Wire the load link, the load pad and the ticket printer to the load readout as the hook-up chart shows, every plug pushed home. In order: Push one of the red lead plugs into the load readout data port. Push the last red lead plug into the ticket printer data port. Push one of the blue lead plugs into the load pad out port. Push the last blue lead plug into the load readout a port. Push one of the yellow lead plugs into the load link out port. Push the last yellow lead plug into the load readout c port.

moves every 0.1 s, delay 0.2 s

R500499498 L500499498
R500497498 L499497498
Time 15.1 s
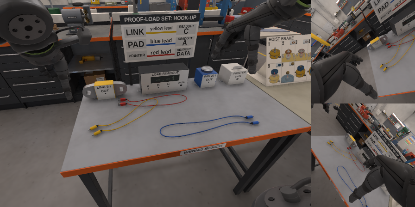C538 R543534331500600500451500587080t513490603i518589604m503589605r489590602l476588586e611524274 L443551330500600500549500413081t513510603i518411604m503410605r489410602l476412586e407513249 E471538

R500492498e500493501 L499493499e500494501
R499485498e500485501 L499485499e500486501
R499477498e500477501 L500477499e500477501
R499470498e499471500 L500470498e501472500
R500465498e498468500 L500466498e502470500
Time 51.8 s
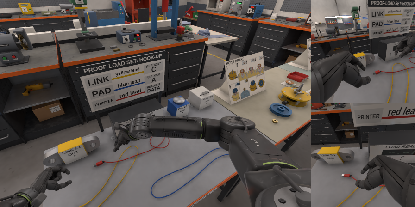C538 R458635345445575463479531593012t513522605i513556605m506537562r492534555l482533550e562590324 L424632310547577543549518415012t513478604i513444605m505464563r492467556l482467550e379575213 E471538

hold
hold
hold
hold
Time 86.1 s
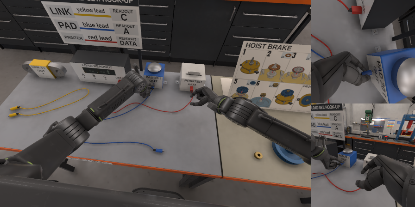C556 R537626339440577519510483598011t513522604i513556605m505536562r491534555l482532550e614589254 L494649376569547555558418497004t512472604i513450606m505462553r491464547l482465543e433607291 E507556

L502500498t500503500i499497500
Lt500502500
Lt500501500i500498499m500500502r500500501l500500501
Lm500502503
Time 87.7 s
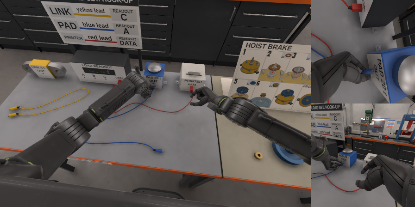C556 R537626339440577519510483598011t513522604i513556605m505536562r491534555l482532550e614589254 L495649375569547555558418497003t512472605i513449606m505463562r491467555l482468550e434607290 E507556

Lm500500497r500500497l501500498
L499498500m500500497l501500498
Lr500500498
L499497502t501486495i502515494m500500497r500500498l500500498
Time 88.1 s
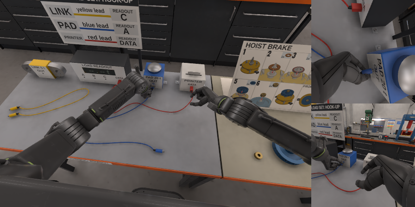C556 R537626339440577519510483598011t513522604i513556605m505536562r491534555l482532550e614589254 L495649375569547555558418497000t513470604i513450606m505463559r491467553l483467548e434607290 E507556

L499497503t501491497i501511496r500500498
L500497505t501489496i502513495m500500498r500500498l500500498
L501498506t502487495i503515494m500500498r500499498l500499498
L501498506t503485494i503518493m500500498
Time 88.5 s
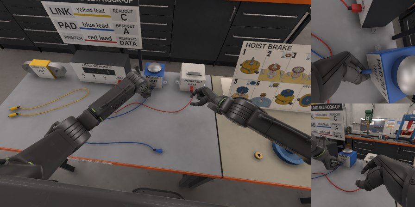C556 R537626339440577519510483598011t513522604i513556605m505536562r491534555l482532550e614589254 L495649376569547555558418497001t512470604i513450606m506463556r492467551l482467546e434607291 E507556

L501498507t504483494i504520492m500500498
L501498507t504482493i504522491m500499498r500499499l500499499
L501498507t505481492
Lr500499499
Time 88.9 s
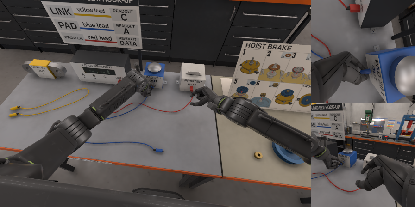C556 R537626339440577519510483598011t513522604i513556605m505536562r491534555l482532550e614589255 L495649377569547555558418497000t510468603i513449606m506463554r492466549l482466544e435607292 E507556

Ll500499499
hold
hold
L497497502t505487495i503518492m500500501r500499500l500500501
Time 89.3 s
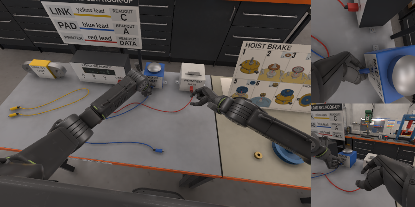C556 R537626339439577519510483598011t513522604i513556605m505536562r491534555l482532550e614589255 L495649378569547555558418497000t509465602i513451605m506462552r492465548l482465543e436606292 E507556

L497497500t504498499i501508497m500501504r500500502l500500502
Lt504510502i500495500m500501507r500502506l501502505
L496497499t504514502i500491500m500501508r500501504l501502506
L492495495t503515502i500492500r500501503
L488493490t501508501i500494500r500500503l500500503
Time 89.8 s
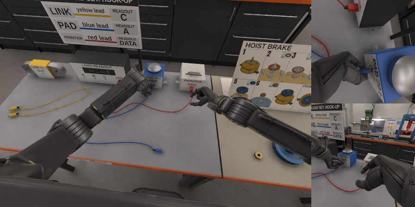C556 R537626339439577519510483598011t513522604i513556605m505536562r491534555l482532550e614589254 L495649378569547555558418497003t511470604i513447606m506463558r492466551l482466546e436606292 E507556

L485491487t500503500i500498500m500500502
L484490487l500500501
L488492491t500499500i500501500r500500501
L493495495
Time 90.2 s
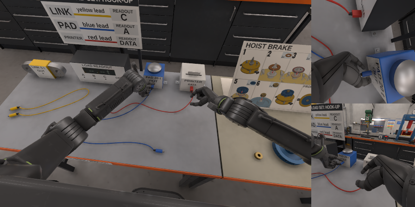C556 R537626338440577519510483598011t513522604i513556605m505536562r491534555l482532550e614589254 L492647376569547555558418497017t513481605i513440606m506463562r492466555l482467550e432607290 E507556

hold
hold
hold
L500501498501502500500e498498502
L501503499501504500500
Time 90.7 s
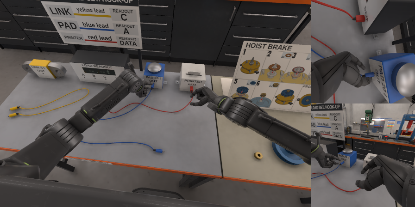C556 R537626339440577519510483598011t513522604i513556605m505536562r491534555l482532550e614589254 L490645374569547555558418497016t513480605i513441606m506464563r492466555l482467550e429607288 E507556

L503505501502507500500
L506507504503509499500
L509508505503508499500
L511508506
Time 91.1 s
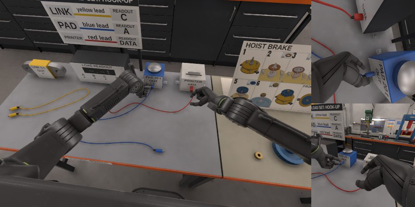C556 R537626339440577519510483598011t513522604i513556605m505536562r491534555l482532550e614589254 L490646374572546552557418493016t513480605i513441606m506464563r492466555l482467550e428607289 E507556

hold
L505502502
hold
hold
